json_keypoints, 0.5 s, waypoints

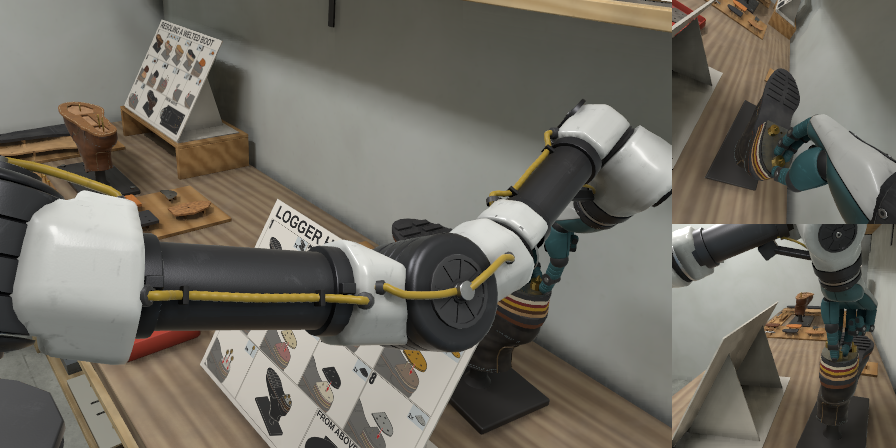R 473 -636 238, 0 0 -100, 91 42 0, 13, tips 15 32 125, 24 60 126, 6 59 126, -10 40 66, -21 39 59. Base. Camera -270 -427 658, 89 9 -44, 12 -99 4
{"arm": {"points": [473.1, -635.5, 357.6, 458.3, -642.9, 237.6, 488.0, -629.2, 237.6], "thumb": [14.8, 32.1, 125.3], "index": [23.9, 60.2, 125.9], "middle": [6.4, 59.3, 125.9], "ring": [-9.6, 40.3, 65.6], "little": [-20.9, 39.3, 59.3]}, "base": [0.0, 0.0, 0.000]}

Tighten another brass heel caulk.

{"arm": {"points": [473.9, -635.5, 356.9, 463.6, -637.7, 236.9, 483.2, -633.7, 236.8], "thumb": [16.3, 46.8, 120.8], "index": [22.3, 53.8, 123.6], "middle": [5.5, 54.5, 123.3], "ring": [-9.5, 40.3, 60.8], "little": [-20.9, 39.3, 56.3]}}
